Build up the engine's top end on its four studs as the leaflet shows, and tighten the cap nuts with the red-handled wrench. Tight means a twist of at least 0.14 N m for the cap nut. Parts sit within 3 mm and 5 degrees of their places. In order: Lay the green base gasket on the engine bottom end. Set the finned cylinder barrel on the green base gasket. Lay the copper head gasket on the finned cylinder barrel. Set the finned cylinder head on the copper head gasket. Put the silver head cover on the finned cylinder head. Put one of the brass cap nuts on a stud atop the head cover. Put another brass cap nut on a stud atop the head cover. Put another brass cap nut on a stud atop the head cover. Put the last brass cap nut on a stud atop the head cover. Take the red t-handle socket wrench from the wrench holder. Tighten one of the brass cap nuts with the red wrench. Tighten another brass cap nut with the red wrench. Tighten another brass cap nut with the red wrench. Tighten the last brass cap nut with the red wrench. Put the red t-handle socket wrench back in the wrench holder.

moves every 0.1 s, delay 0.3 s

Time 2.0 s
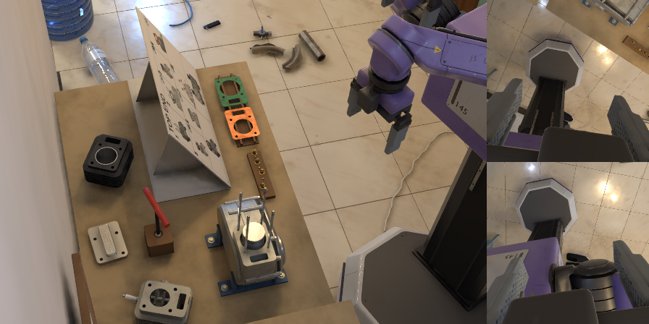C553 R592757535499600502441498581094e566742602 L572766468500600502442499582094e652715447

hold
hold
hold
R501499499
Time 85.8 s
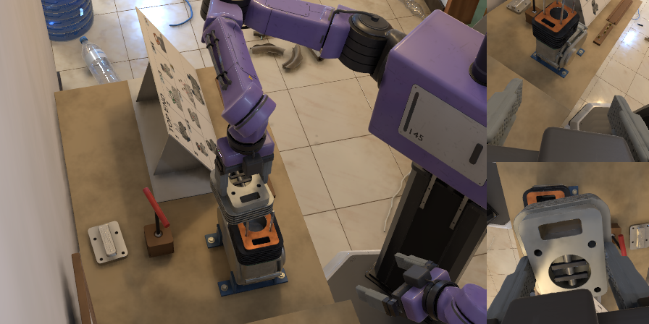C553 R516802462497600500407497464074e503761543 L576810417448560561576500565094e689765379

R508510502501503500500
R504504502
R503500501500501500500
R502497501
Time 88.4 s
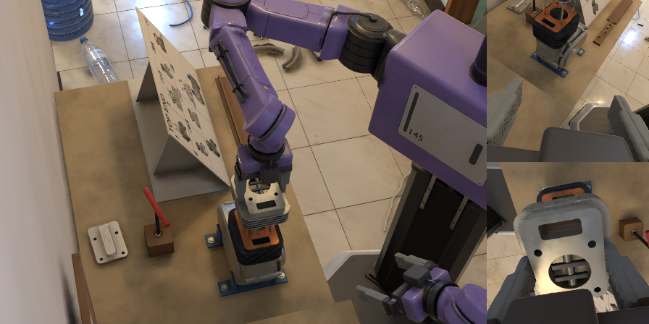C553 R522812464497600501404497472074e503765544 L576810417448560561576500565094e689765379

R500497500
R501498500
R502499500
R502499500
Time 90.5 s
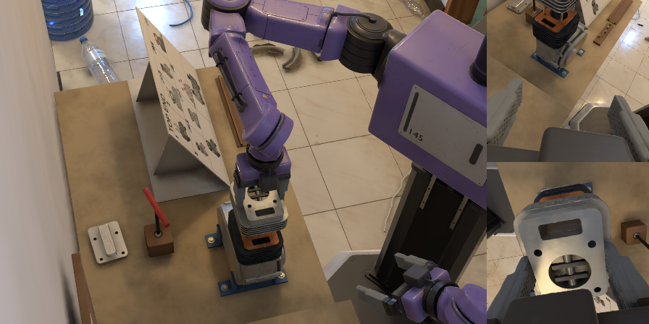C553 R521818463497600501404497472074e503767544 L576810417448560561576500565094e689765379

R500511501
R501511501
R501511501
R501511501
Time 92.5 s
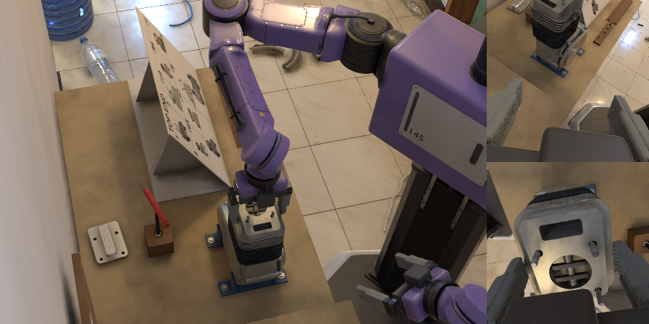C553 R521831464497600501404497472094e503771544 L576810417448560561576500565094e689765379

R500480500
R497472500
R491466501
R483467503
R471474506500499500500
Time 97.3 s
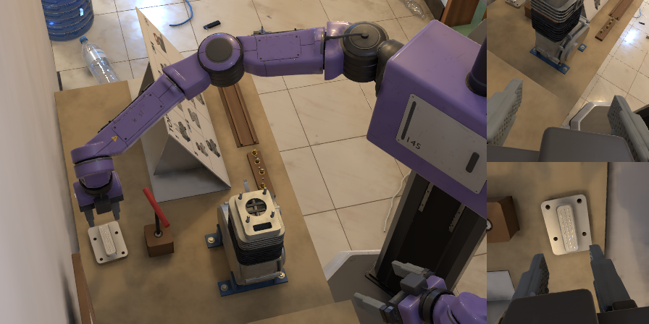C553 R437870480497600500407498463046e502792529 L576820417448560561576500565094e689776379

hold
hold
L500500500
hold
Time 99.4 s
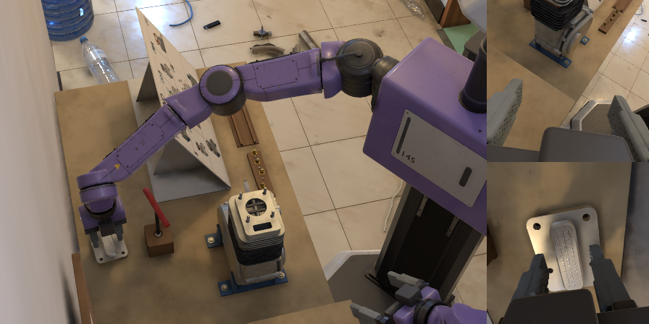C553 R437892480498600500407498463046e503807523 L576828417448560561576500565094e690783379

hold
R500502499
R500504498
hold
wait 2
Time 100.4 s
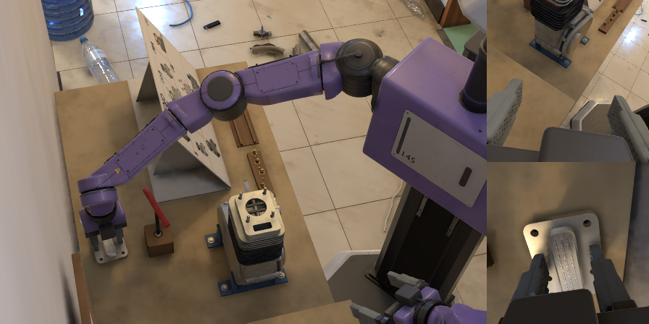C553 R437894480497600500407498463046e504808522 L576828417448560561576500565094e690783379

hold
R501500501500500500492
hold
R500500500500500500492
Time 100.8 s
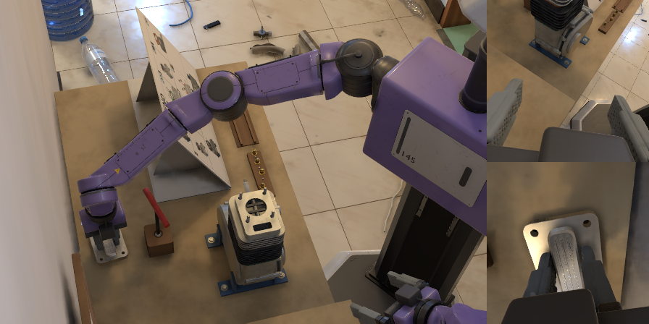C553 R437894480498600500407498462030e504808522 L576828417448560561576500565094e690783379

R500500500
hold
hold
hold
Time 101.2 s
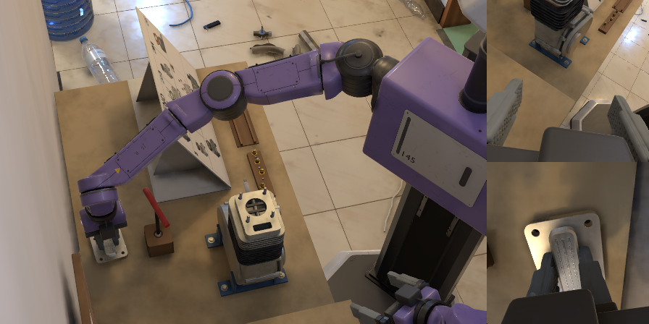C553 R437894480498600500407498462025e504808522 L576828417448560561576500565094e690783379

R500489500500499500500
R501476500500498500500
R502456500500497500500
R505442500500495500500
R507434500500493500500
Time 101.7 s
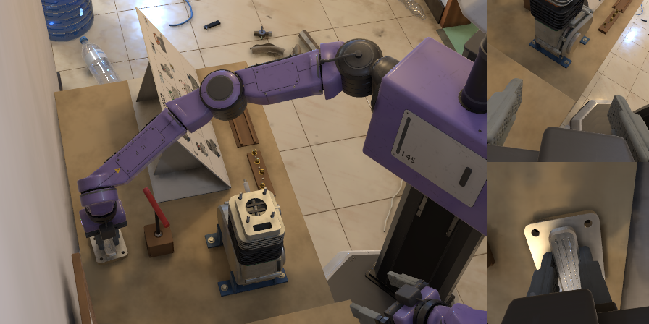C553 R437892480498600500408498462025e503806524 L576828417448560561576500565094e690783379

R509432500500490500500
R510433498500486499500
R510435497500482499500
R512438496500479499500
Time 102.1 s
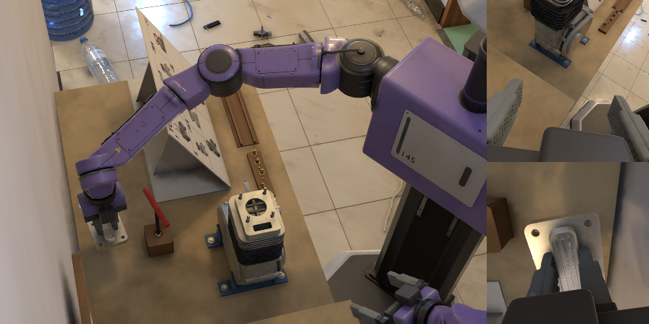C553 R439872480497600500411497455025e501796533 L576828417448560561576500565094e689783379

R514442496500478500500
R518449496500477500500
R520456495500476500500
R521464495500476499500
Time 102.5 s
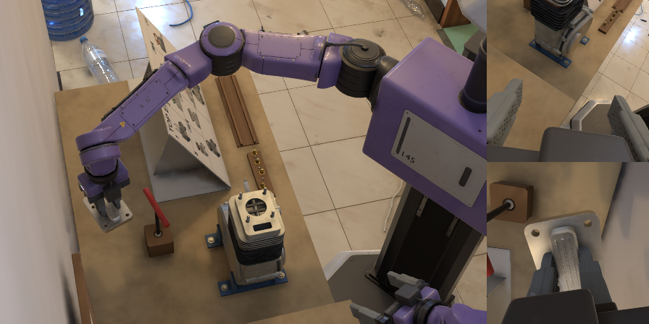C553 R443851479497600499423498436025e502787539 L576828417448560561576500565094e689783379

R522470493500475499500
R522474492500475499500
R523475492500475500500e502495506
R523476490500475500500
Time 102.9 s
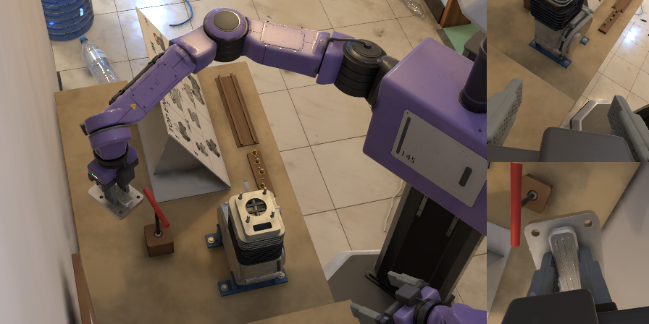C553 R449838477498600498443497418025e503783543 L576828417448560561576500565094e689783379

R523477489500475500500
R522476489501476500500
R522475489500476500500
R523475490500476500500
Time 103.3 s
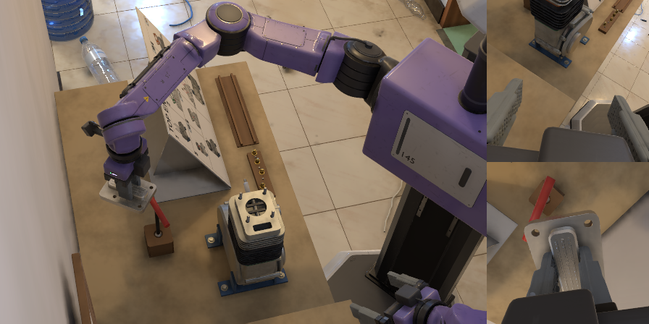C553 R457830474498600498470497405025e504781545 L576828417448560561576500565094e690784379

R524476490500475500500
R524476491500476499500
R524477491500476499500
R524479490500476500500
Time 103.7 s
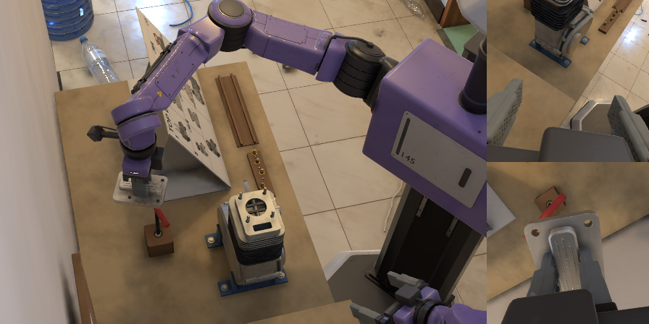C553 R465822470499600498498498400025e504778546 L576828417448560561576500565094e690784379

R525482490500475500500
R525486491500475500500
R525489493500476500500
R525491494500476500500
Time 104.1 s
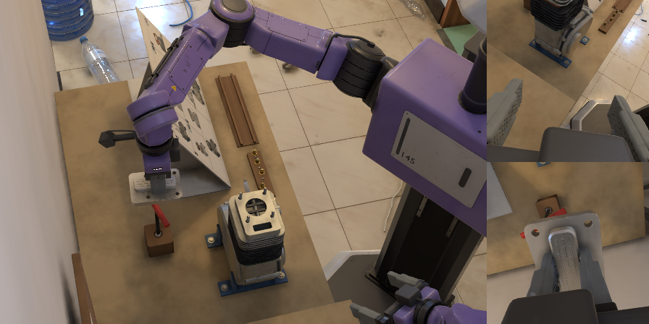C553 R474815467499600497526498404025e505774545 L576828417448560561576500565094e690784379

R526493495500476500500
R527494495500476500500
R527494495500476500500
R527494495500476499500
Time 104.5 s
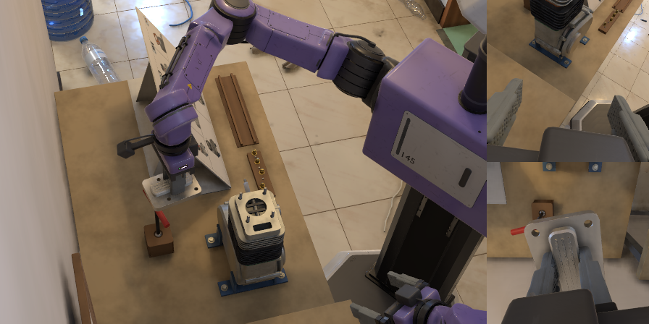C553 R482812465500600498553498415025e505773545 L576828417448560561576500565094e690784379

R528494495500475499500
R528494495500475499500
R528495495500475500500
R528495495500476500500
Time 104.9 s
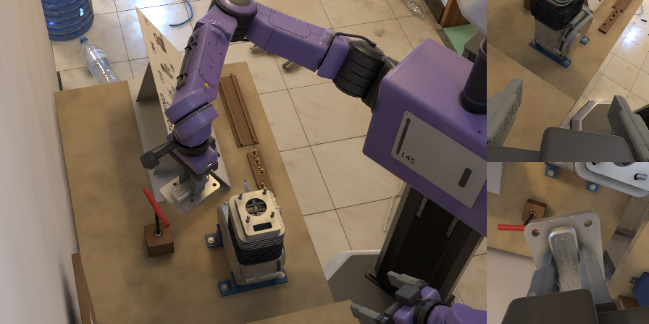C553 R492810463501600498574498433025e506771546 L576828417448560561576500565094e690784379

R528496495500476500500e499499497
R529497496500476500500
R529499498500476500500
R531501500500476500500
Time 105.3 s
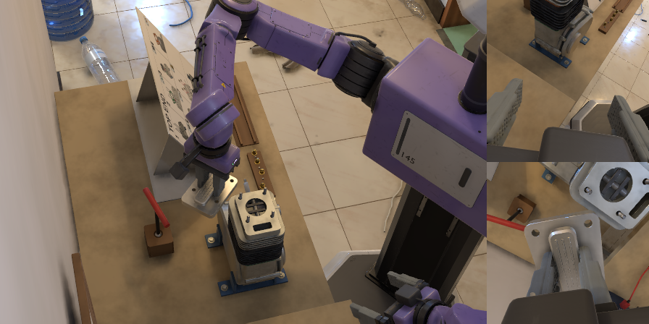C553 R502809462502600498590498458025e506770545 L576828417448560561576500565094e690784379

R532502501500476500500
R532503502500475499500
R529505502500475500500
R526510502500476500500
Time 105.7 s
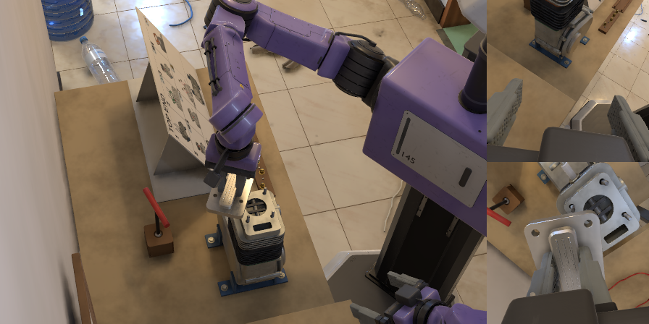C553 R512809462502600499599498485025e506770545 L576828417448560561576500565094e690784379

R522515502500477500500
R516518501500480500500
R510517501501484500500
R505511501500490500500
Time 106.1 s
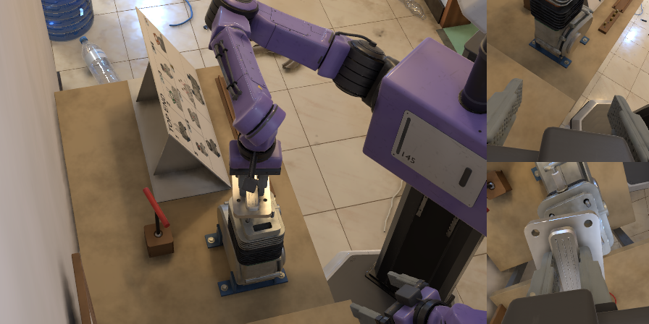C553 R521812463502600500599499513025e506770545 L576828417448560561576500565094e690784379

hold
R501501500
hold
hold
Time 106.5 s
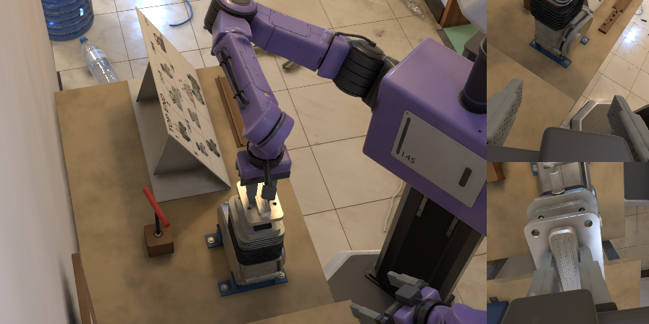C553 R524817464502600500596498528025e505771545 L576828417448560561576500565094e690784379

hold
R500501500
R499502500
R499505500
R500506500
R500506500
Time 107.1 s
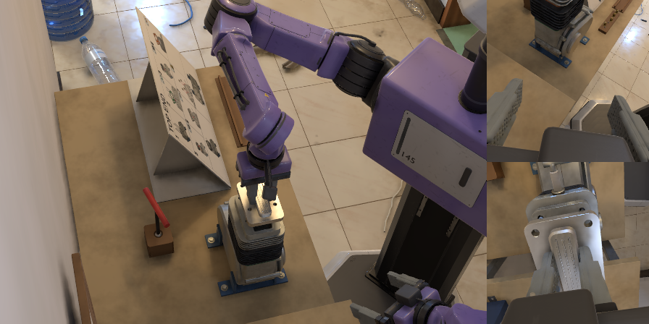C553 R524818464502600500596498528025e505772545 L576828417448560561576500565094e690784379

R500504500
hold
hold
hold
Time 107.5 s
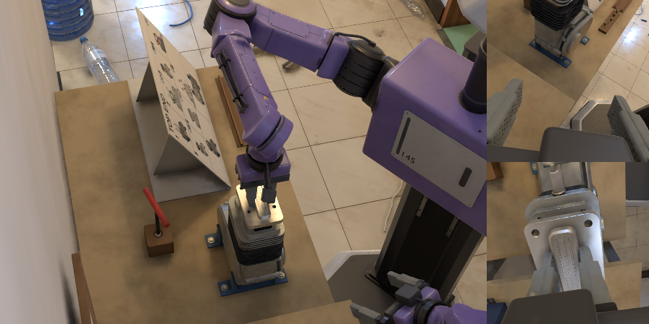C553 R524820463502600500596498528025e505772545 L576828417448560561576500565094e690784379

R500500500
R499501500
R499502500
R500503500
R501504500
R501505500
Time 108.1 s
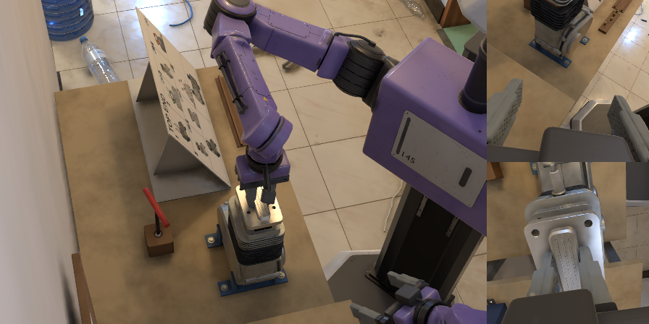C553 R523820463502600500596498528025e505773545 L576828417448560561576500565094e690784379

R501505500
R500506501
R500506501
R499507501
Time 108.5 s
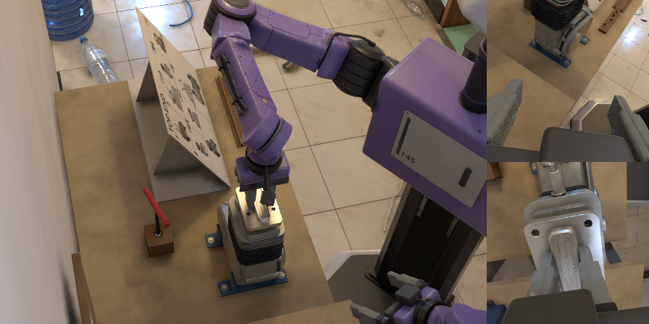C553 R524822463502600500596499528025e505773545 L576828417448560561576500565094e690784379

R499506500
R500505500
R500504500
R501503500
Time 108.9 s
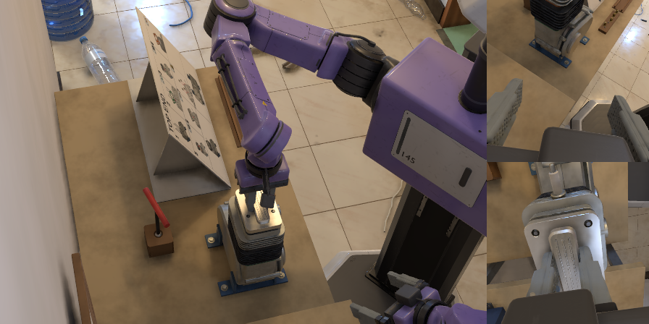C553 R523824464502600500596498528025e505774546 L576828417448560561576500565094e690784379

hold
hold
hold
R500501500501500500514
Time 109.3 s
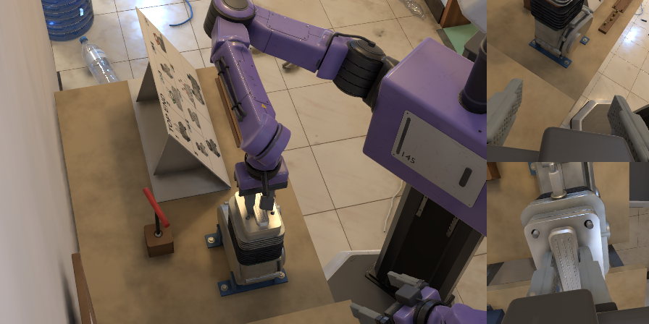C553 R523826463502600500596498528025e505774546 L576828417448560561576500565094e690784379

R500501500501500500509
R500500500
hold
hold
hold
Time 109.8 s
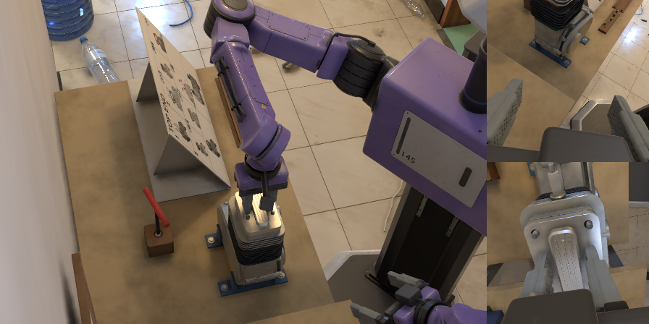C553 R523826463502600501596498528034e505774545 L576828417448560561576500565094e690784379

hold
R500498500 L500498500
R500492500e499494501 L500492500e500491500
R500483500e499485501 L500482500e500482500
R500474500e500476501 L500473500e500473500
R501469501e500473500 L501469500e501472501
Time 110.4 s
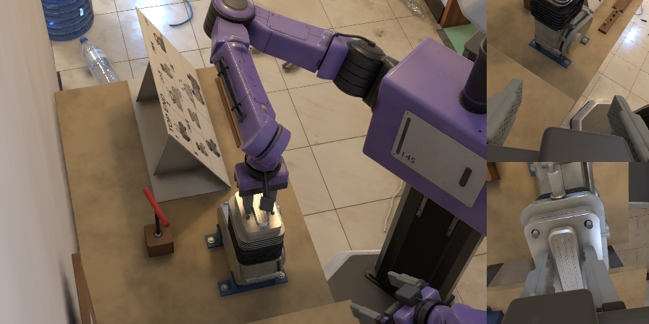C553 R523825463502600501596498528034e505774545 L576828417448560561576500565094e690783379

R501469500e500472500 L501469501e501472500
R500470500e500472500 L500470501e500472500
R500473500e500473500 L500473500e500473500
R500474500e500474501 L500474500e500474500
